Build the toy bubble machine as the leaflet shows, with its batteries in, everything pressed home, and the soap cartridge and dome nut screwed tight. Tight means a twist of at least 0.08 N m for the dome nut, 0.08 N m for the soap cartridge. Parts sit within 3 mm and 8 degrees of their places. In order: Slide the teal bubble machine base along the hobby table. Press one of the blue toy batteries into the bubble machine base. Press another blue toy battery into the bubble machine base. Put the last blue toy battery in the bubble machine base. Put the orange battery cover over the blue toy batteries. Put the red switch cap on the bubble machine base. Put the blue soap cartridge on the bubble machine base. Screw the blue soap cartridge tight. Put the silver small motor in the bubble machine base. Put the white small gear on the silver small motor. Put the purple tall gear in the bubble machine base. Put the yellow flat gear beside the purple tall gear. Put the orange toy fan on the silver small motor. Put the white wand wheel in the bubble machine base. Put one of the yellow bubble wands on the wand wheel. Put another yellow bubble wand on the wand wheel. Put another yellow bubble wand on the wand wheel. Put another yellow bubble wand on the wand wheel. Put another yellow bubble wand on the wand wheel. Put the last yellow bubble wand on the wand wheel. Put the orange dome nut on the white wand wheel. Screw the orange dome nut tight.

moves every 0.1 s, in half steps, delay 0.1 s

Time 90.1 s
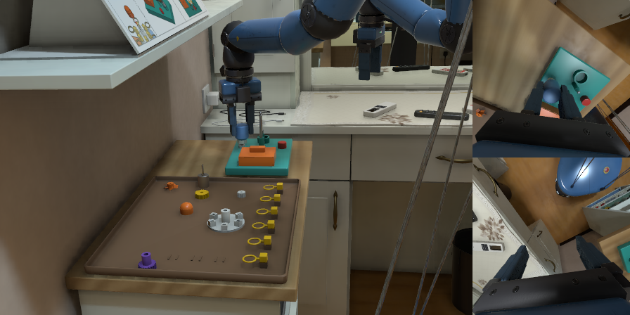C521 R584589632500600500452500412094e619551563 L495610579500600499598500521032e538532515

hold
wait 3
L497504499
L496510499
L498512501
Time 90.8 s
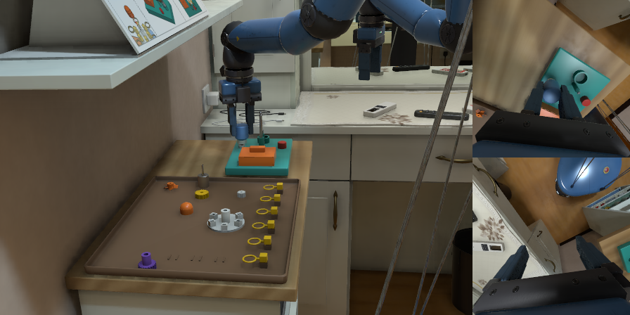C521 R584589632500600500452500412094e619551563 L495611579500600499598500521032e537532515

L500512500
hold
hold
hold
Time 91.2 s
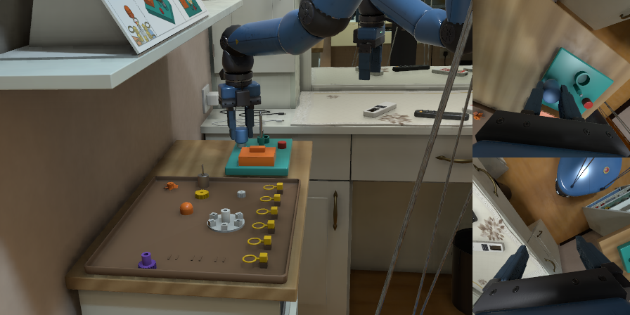C521 R584589632500600500452500412094e619551563 L495612579500600499598500521032e537531516

L498504501500548500507
L498504501500596500500
L498504501500612500500
L498504501500616500500
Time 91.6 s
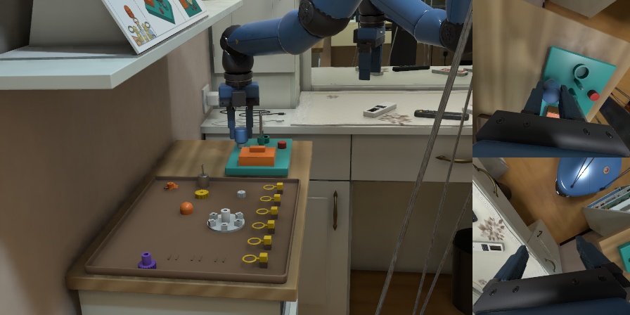C521 R584589632500600500452500412094e619551563 L495612579500600499597500476032e537531516

L498506501500616500500
L498506501500616500500
L498506501500616500500
L498506501500616500500
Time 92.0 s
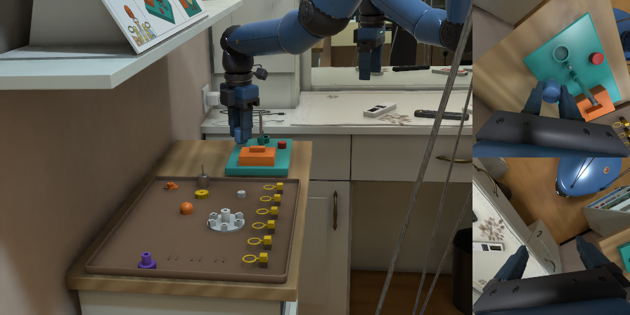C521 R585589632500600500452500412094e619551563 L495612580500600500553500415033e537531516

L498504501500616500500
L498506501500616500500
L498506501500614500500
L498506501500616500500
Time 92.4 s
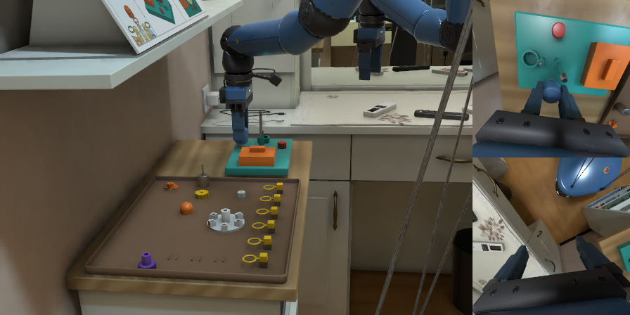C521 R584589632500600500452500412094e619551563 L495612580500600500459500409033e537531516

L497506499500616500500
L497504499500616500500
L497506499500616500500
L497506499500616500500
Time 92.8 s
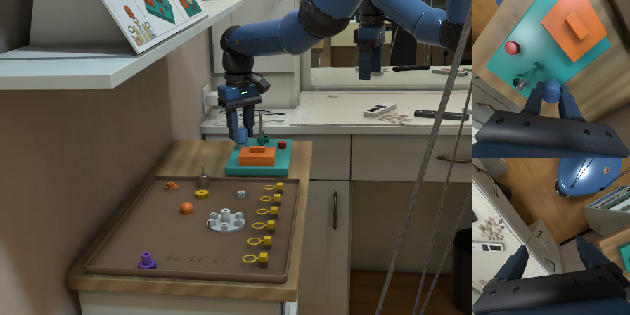C521 R585589632500600500452500412094e619551563 L495612580500600500407500462033e537532516

L497506499500616500500
L497506499500616500500
L497506499500616500500
L497506499500616500500
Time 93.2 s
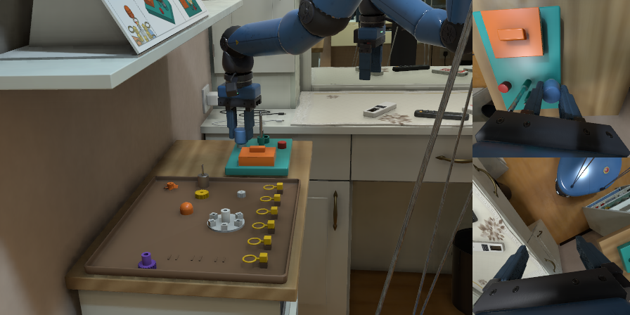C521 R585589632500600500452500412094e619551563 L495612580501600500417500556033e537531516

L497504499500616500500
L496504499500616500500
L496504499500616500500
L496504499501614502500
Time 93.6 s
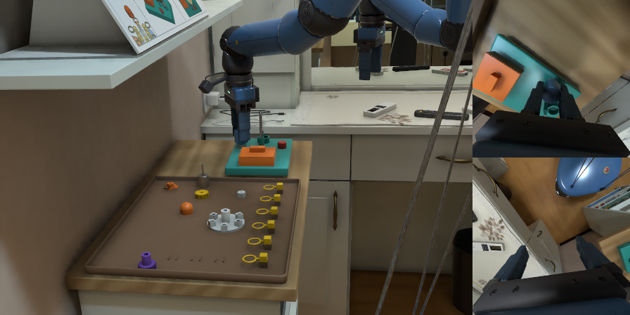C521 R585589632500600500452500412094e619551563 L495613580501600500479500598033e537531516

L496504499501614502500
L496502499500608500514
L496502499500568500510
hold
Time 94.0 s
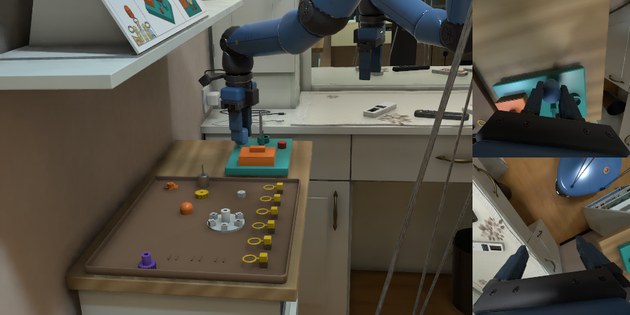C521 R585589632500600500452500412094e619551563 L495613579501600499564500577033e537531516

L496502499501504502500
L498500501500494500500
L502496499500456500500
L502494499501414502500
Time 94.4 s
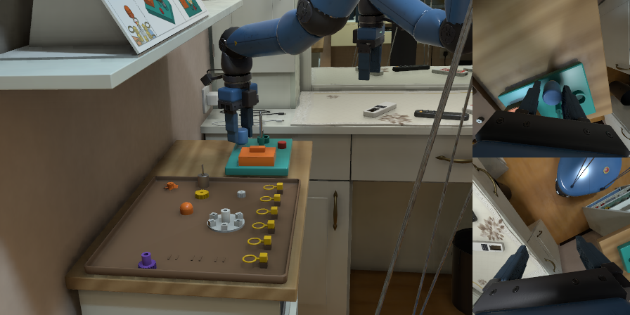C521 R584589632500600500452500412094e619551563 L494613580501600499562500579043e537531516

L502496499501394502500
L500498500500390500500
L500500500500390500500
L500500500500390500500
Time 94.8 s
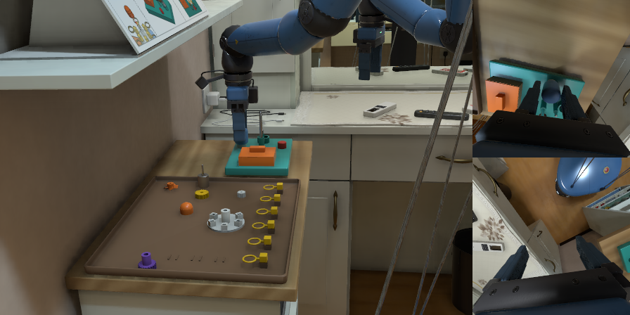C521 R584589632500600500452500412094e619551563 L495612580500600500498500600043e537531516

L500500500500392500500
L500500500500392500500
L500500500500390500500
L502500499500390500500
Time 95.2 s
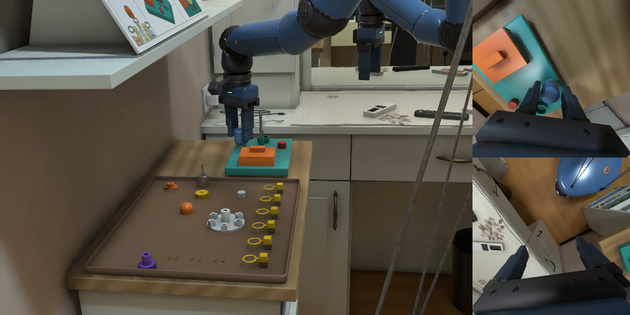C521 R584589632500600500452500412094e619551563 L495612580500600500418500558043e537531516

L501498497500392500500
L499498498500392500500
L500500500500390500500
L500498500500390500500
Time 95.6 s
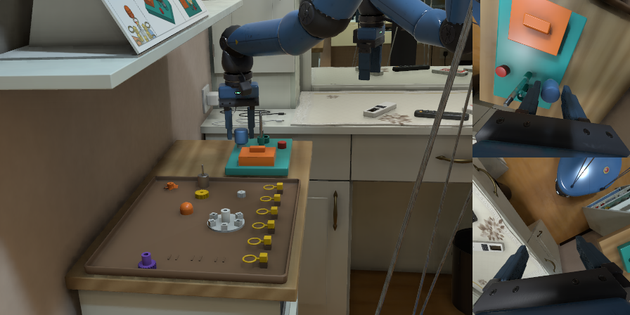C521 R584589632500600500452500412094e619551563 L495612580500600500402500479043e537532515

L500498500500392500500
L500500500500392500500
L500500500500390500500
L500500500500390500500
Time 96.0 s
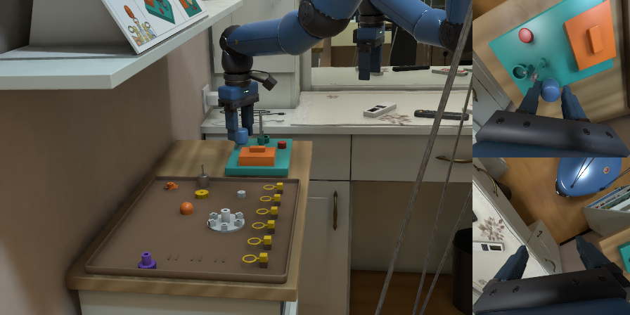C521 R584589632500600500452500412094e619551563 L494612580500600500441500419043e537532515

L500500500500392500500
L502500499500392500500
L502500499500390500500
L500500500500390500500
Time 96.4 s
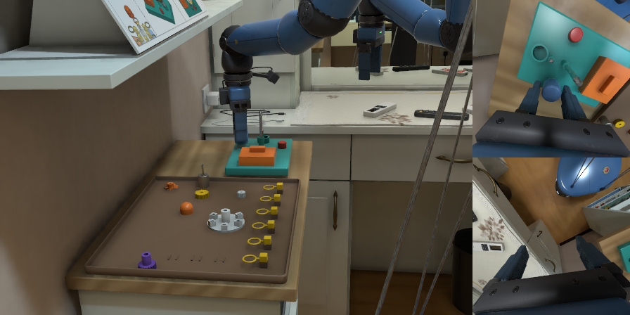C521 R584589632500600500452500412094e619551563 L495612580500600500530500405043e537532516

L500498500500390500500
L499498498500398500497
L499500498500438500500
L500500500500478500500
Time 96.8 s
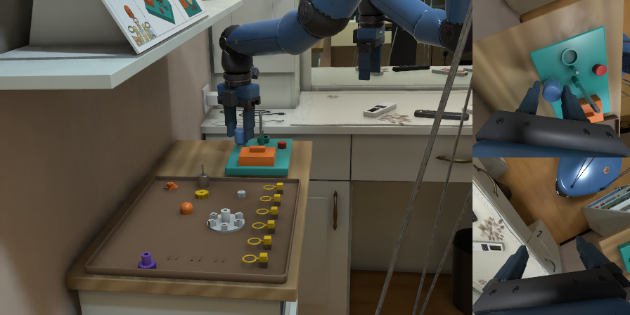C521 R584589632500600500452500412094e619551563 L494612579500600500588500452041e537531515

L500500500501496502497
hold
L500500500500502500497
hold
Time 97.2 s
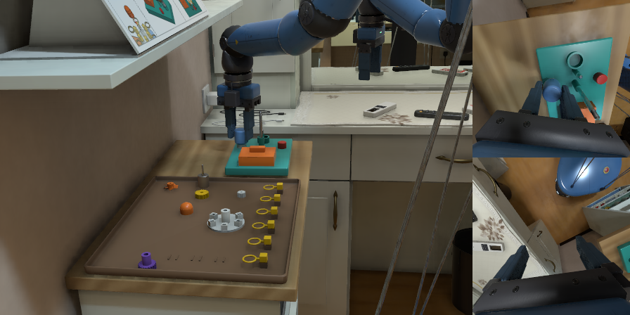C521 R584589632500600500452500412094e619551563 L495612579500600500590500456034e537532515

L499498503500500500497
hold
hold
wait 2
L499500503502548499500
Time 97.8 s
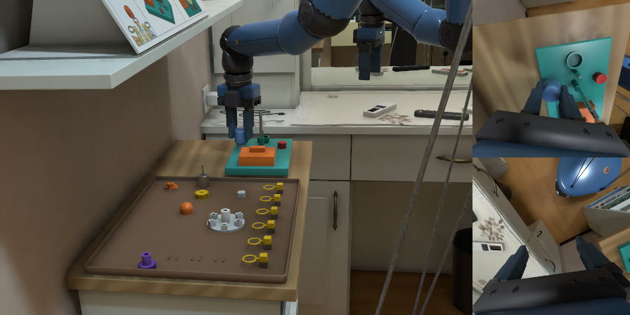C521 R584589632500600500452500412094e619551563 L495612579500600499589500455033e537532515

L497502503502596499500
L497502503500612500500
L497502503500614500500
L497502503500614500500
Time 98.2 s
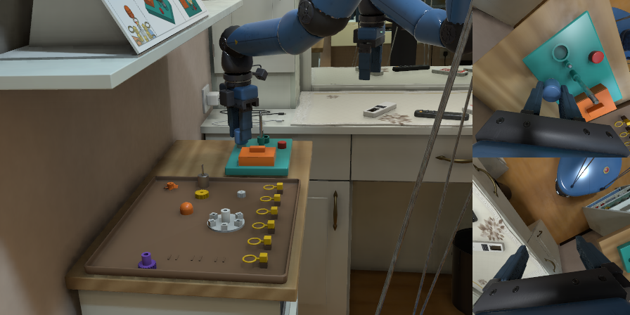C521 R584589632500600500452500412094e619551563 L494612579500600500552500415033e537531516

L499502504500614500500
L499502504500614500500
L499502503502614499500
L501502502502614499500
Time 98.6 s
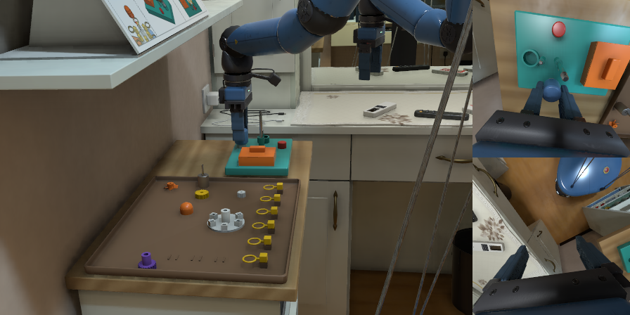C521 R584589632500600500452500412094e619551563 L494612580500600500469500405033e537531516

L501502502500616500500
L501502502500616500500
L501502502500614500500
L501502502500614500500
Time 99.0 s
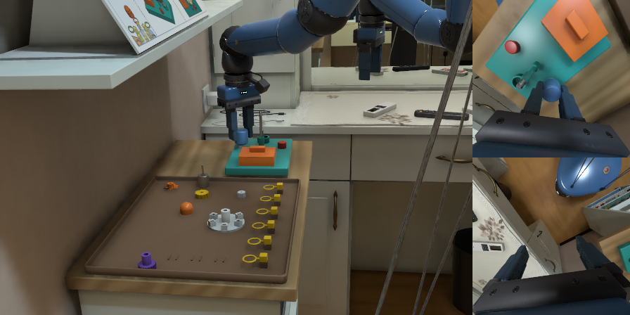C521 R584589632500600500452500412094e619551563 L495613580501600500408500461033e537531516

L501502502500614500500
L500502500502614499500
L500502500502614499500
L498502501500614500500
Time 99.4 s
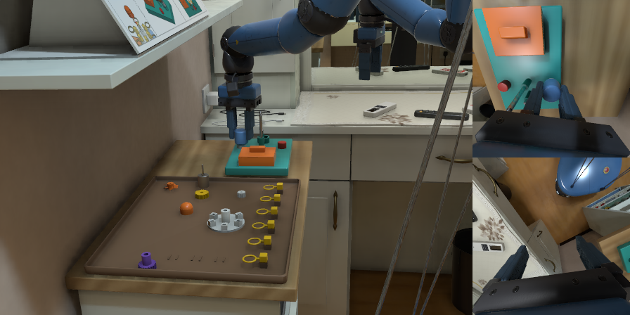C521 R584589632500600500452500412094e619551563 L495613580501600500416501554033e537531516

L498502501501614502500
L497500499501614502500
L497500499500616500500
L498500501500616500500
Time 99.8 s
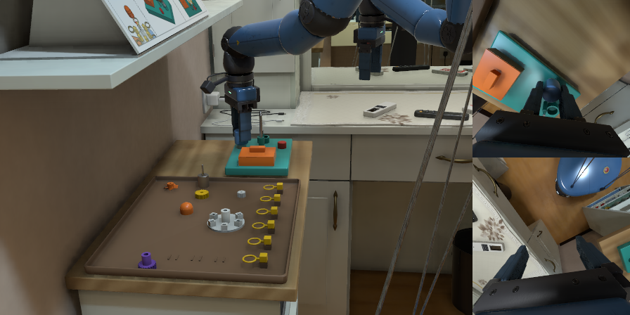C521 R584589632500600500452500412094e619551563 L496613580500600500485500599034e537531516

L500498500500606500512
L502498499500566500500
L502498499500524500500
hold
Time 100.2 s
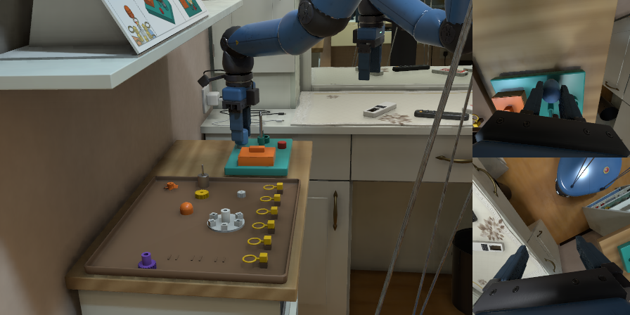C521 R584589632500600500452500412094e619551563 L495613580500600499545501589033e537531516

hold
hold
hold
hold
L500486500
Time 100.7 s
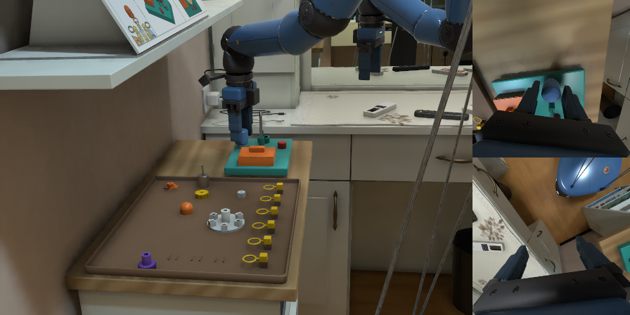C521 R584589632500600500452500412094e619551563 L495612580500600499546501589046e537532516

L502474499500498500494
L507472491500482500500
L512474481500460500500
L520480466500434500504
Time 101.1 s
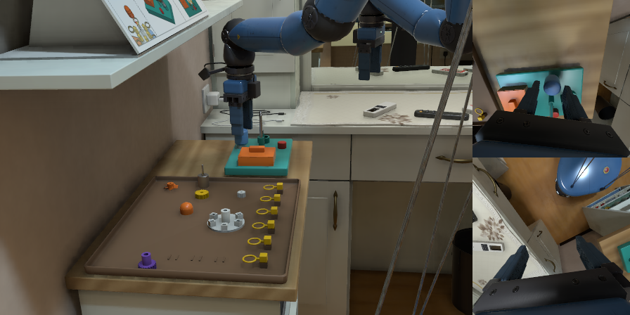C521 R584589632500600500452500412094e619551563 L497607578500600499532501595040e540535512

L525484451500414500500
L526490434499408498500
L521496421501412497500
L502504408501440497500
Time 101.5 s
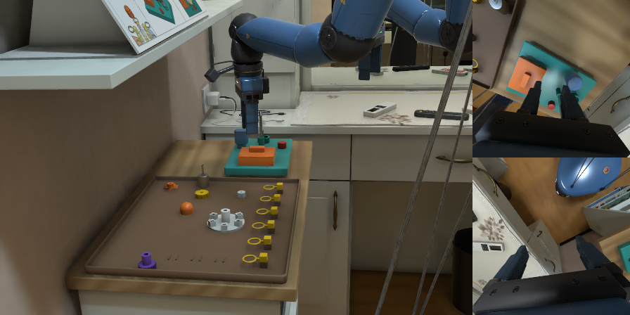C521 R584589632500600500452500412094e619551563 L502604564500600501467500594040e547544498

L478510400501472496500
L451516403501500496500
L431518412499512498500
L424512427497488499500
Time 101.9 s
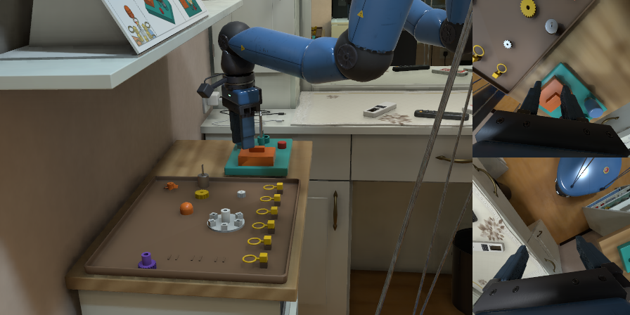C521 R584589632500600500452500412094e619551563 L493607543503600502460500592040e548547487

L425504444498452501500
L433500460497424503500
L448500472497412503500
L462506482497416503500
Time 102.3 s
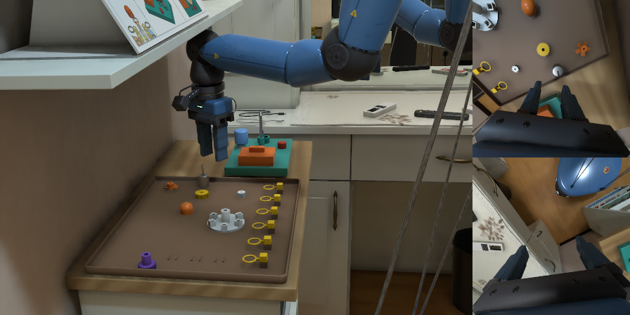C521 R584589632500600500452500412094e619551563 L478608534502600501421501561040e542546487

L475516488497430503500
L485524495498460501500
L495526498498486501500
L500518500
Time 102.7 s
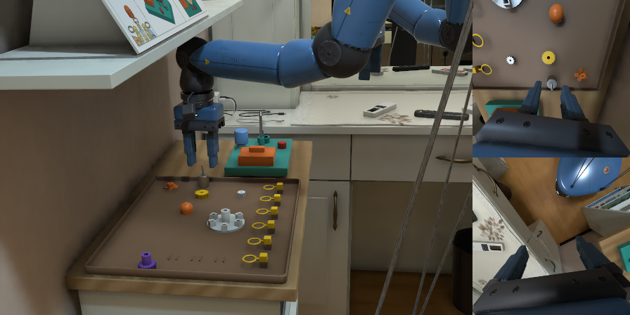C521 R584589632500600500452500412094e619551563 L474612532501600500405501531040e540545487

hold
hold
hold
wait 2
L500512500
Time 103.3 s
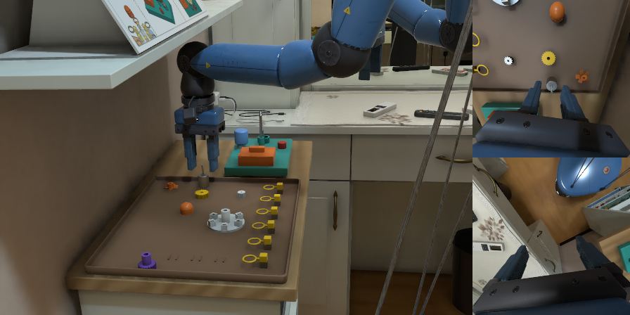C521 R584589632500600500452500412094e619551563 L475614532500600500405500531040e540545488

L500522500
L499526503
L501524502500500500461
L500514500
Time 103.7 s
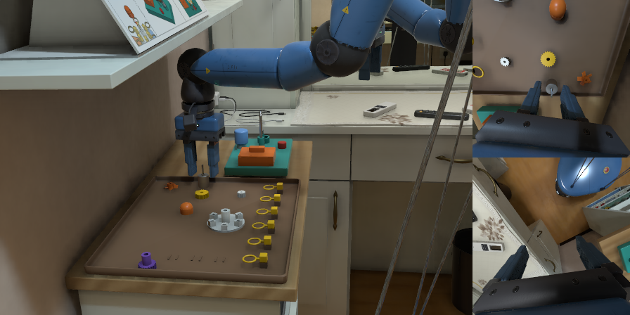C521 R584589632500600500452500412094e619551563 L475618532500600499405501531040e539544488

L500504500
hold
hold
hold
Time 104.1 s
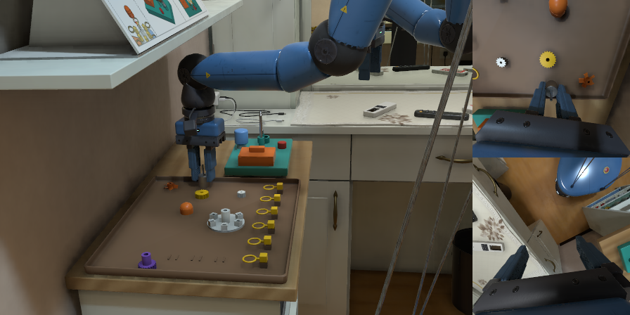C521 R584589632500600500452500412094e619551563 L475620533500600499405501531023e539544488

L500496500
L504486501
L514474504
L536468511
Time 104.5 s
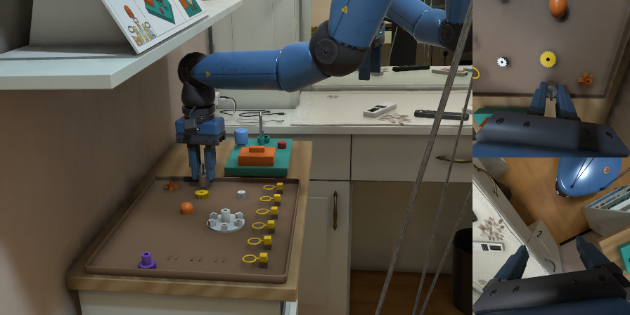C521 R584589632500600500452500412094e619551563 L475618533500600500405500531023e540545488

L559466522502500499500
L578458536
L592452551
L593450561
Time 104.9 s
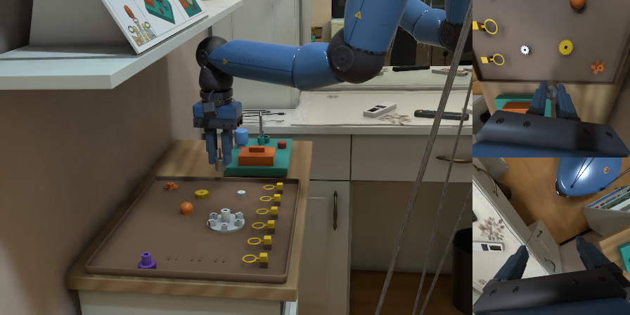C521 R584589632500600500452500412094e619551563 L489609539500600500405500531023e550548485

L590452568
L577454581
L565456594
L551456603
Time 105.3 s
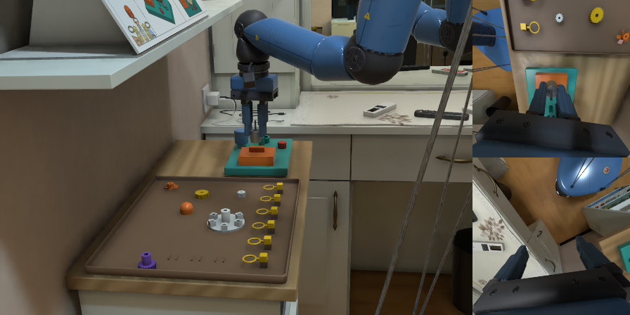C521 R584589632500600500452500412094e619551563 L507599555500600500405500531023e553547491

L538462608
L522476605
L506496595
L488526576
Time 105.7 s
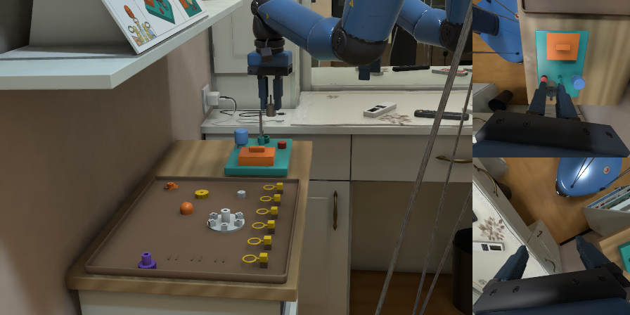C521 R584589632500600500452500412094e619551563 L514592578500600500405500531023e549540508

L477550557
L476562534
L479562518
L486550507501500502500
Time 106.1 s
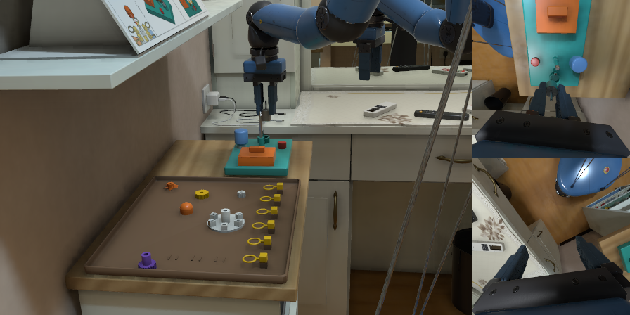C521 R584589632500600500452500412094e619551563 L511602588501600500405501531023e545534517

L494532502
L500516500
hold
L499500498
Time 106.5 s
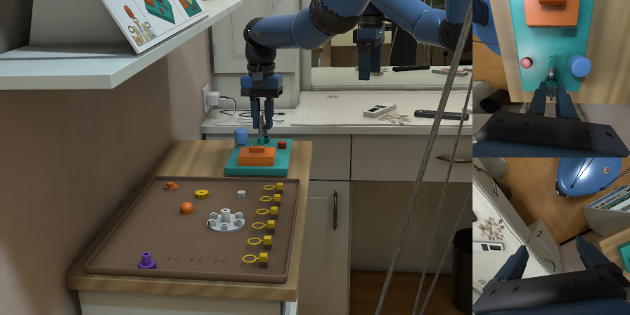C521 R584589632500600500452500412094e619551563 L509609589500600500405500531023e543531520

hold
hold
hold
hold
L502504499
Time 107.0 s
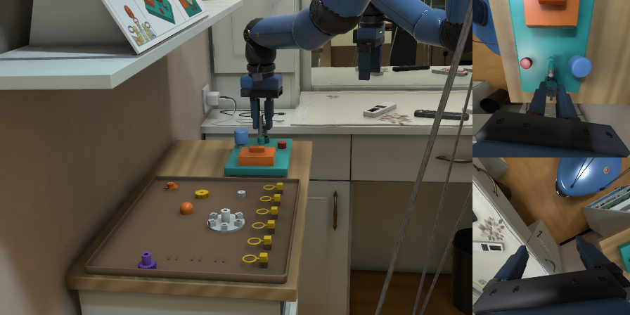C521 R584589632500600500452500412094e619551563 L509610589500600500405500531023e543531520

L501508497499500498500
L501510497
L500512500
L500508500
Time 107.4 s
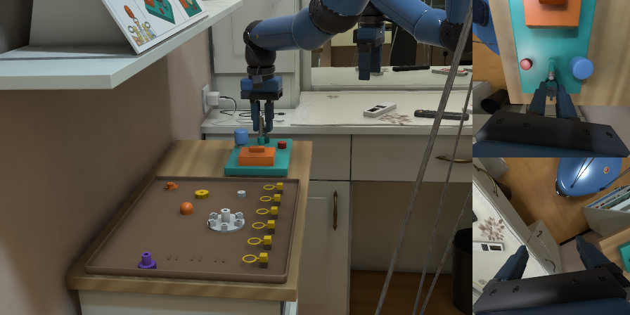C521 R584589632500600500452500412094e619551563 L509611589501600500405501531023e542530520

hold
hold
L499506498
L499512498
